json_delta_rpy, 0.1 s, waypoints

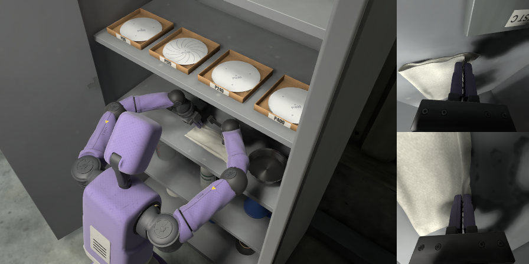R 557 -62 22, 37 16 -92, 93 0 38, 2. L 556 95 22, 35 -31 -88, 93 0 37, 2. Camera -225 -531 1110, 51 42 -75, 63 -78 0

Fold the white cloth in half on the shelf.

{"right": {"position": {"x": 0.0, "y": -0.1, "z": 2.0}, "rotation": {"roll": 0.1, "pitch": 0.6, "yaw": 0.0}, "grip": 0.44}, "left": {"position": {"x": 0.0, "y": -0.1, "z": 2.0}, "rotation": {"roll": 0.1, "pitch": 0.7, "yaw": 0.2}, "grip": 0.35}}
